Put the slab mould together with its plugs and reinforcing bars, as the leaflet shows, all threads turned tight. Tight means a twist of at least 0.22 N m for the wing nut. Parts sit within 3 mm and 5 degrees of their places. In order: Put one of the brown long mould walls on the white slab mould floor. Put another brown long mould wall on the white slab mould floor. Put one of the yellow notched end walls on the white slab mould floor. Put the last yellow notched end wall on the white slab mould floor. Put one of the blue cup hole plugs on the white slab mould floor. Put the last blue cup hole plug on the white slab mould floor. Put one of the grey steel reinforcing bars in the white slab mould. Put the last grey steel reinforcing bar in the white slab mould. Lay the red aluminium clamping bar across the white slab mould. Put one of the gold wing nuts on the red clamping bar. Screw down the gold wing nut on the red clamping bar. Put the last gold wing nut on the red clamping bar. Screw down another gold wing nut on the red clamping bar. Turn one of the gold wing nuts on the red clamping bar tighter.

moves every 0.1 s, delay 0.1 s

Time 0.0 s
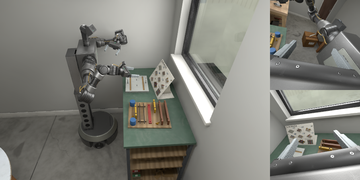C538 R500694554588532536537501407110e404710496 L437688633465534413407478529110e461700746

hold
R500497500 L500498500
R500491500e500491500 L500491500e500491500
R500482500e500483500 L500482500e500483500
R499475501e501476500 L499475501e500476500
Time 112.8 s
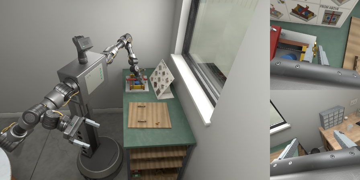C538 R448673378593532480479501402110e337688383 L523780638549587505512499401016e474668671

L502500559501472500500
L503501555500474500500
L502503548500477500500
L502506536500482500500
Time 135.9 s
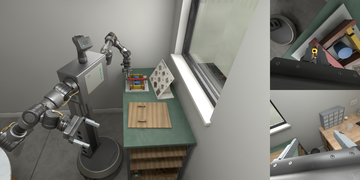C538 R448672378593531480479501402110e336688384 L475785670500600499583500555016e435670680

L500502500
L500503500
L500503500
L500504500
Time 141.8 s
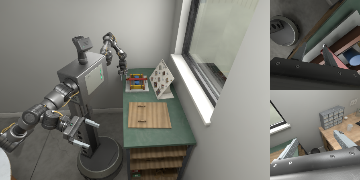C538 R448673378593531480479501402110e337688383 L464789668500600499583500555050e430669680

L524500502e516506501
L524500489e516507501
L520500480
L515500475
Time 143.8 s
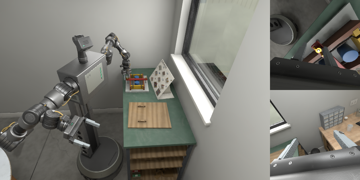C538 R448673378593531480479501402110e336688384 L473789667500600499583500556050e436671681

hold
L502500499500490500500
L503500499500480500500
L504501500500473500500
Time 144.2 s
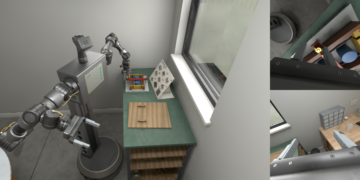C538 R448673378593531480479501402110e336688384 L473789667500600499575500566050e436672681

L503501502500471500500
L503501502500470500500e498505500
L503500502500471500500
L503500501500473500500
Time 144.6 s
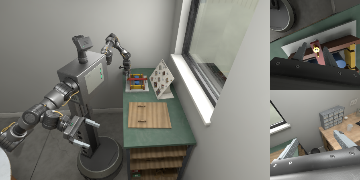C538 R448673378593532480479501402110e336688384 L475790668501600500548500588050e436673681

L503500501500475501460e499506500
L502501500500484501460
L501500500500493500460
L500499500500499500460
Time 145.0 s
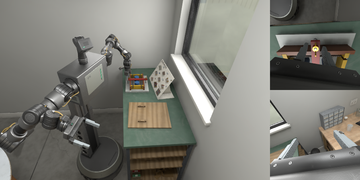C538 R448673378593531480479501402110e337689383 L476790668500600500522500598035e436675681

L500500500500500500472
hold
L499500499500502500500
L499500499500508500500
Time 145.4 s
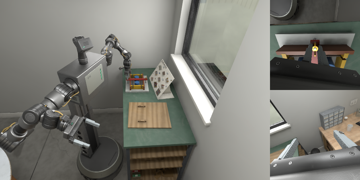C538 R448672378593531480479501402110e337688383 L476790668500600500521500598016e435675681

L499500499499516500500
L499500499499520500500
L499500499500522500500
L500500499500521500500
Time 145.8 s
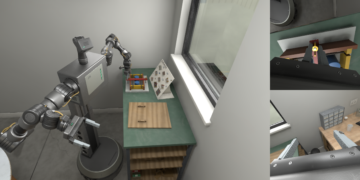C538 R448673378593532480479501402110e337688383 L476790668500600500540500591016e436674681

L500500499500521500500
L500500499500521500500
L500500499500521500500
L500500499500521500500e501500500
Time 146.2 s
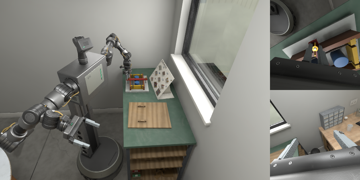C538 R448673378593531480479501402110e337688383 L476790668500600500567500574016e438672680

L500500499500521500500
L500500499500521500500
L500500499500521500500
L500500499500521500500
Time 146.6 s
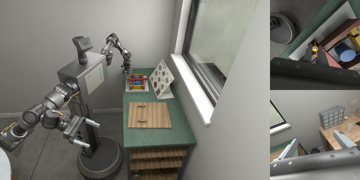C538 R448673378593531480479501402110e337688383 L476790668500600500584500555016e439672680

L500500500500521500500
L500500500499521500500
L500500500500521500500
L500500500500522500500e502500500
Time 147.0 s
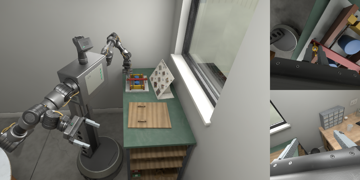C538 R448673378593531480479501402110e337688383 L476790668500600499596500526017e440670680

L500500500500522500500
L500500500500522500500
L500500500500521500500
L501500500500521499500
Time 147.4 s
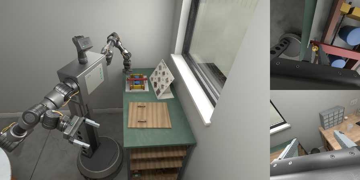C538 R448673378593532480479501402110e336688383 L476790668500600500600500498017e441670680

L501500500500522499500
L501500500500523499500
L501500500500521499500e500500500
L501500500500515499500
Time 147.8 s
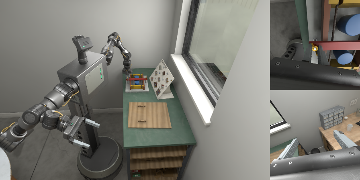C538 R448673378593531480479501402110e336688383 L476790668500600500597500474017e443669680

hold
hold
hold
L501500500500503500533
hold
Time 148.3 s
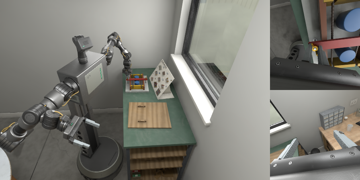C538 R448673378593531480479501402110e336688384 L476790668500600500594500467017e442669680

hold
hold
hold
hold
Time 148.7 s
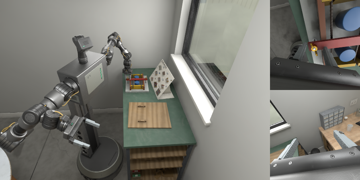C538 R448673378593532480479501402110e336688384 L476790668500600500594500465050e443669680

L499494500
L500484500
L508476500500501500500
L522473501500503500500
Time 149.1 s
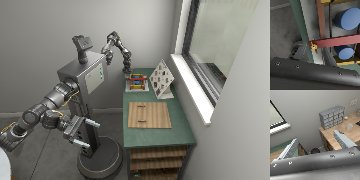C538 R448673378593532480479501402110e336688384 L476786668500600500594500465050e441667680

L539479501500505500500
L552488502500506500500
L560496502500507500500e539516496
L562499502500508500500e541520494
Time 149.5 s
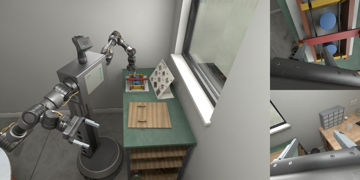C538 R448673378593531480479501402110e336688384 L492778668500600499591500458050e446666679

L562500502500508500500
L560500502500508500500
L557502501500507500500
L551505501501507499500
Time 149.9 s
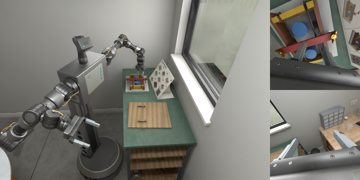C538 R448673378593531480479501402110e336688383 L516778669500600499586500449050e464674676

L540510501501505499500
L526514502501503500500
L513513501500502500500
hold
